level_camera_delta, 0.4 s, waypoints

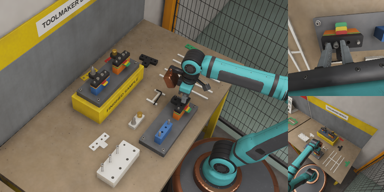R 261 1180 1017, 0 100 0, -41 0 -91, 21. Camera 1292, 5 76 65, 100 -7 0

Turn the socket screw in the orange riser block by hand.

R499502500500500500494
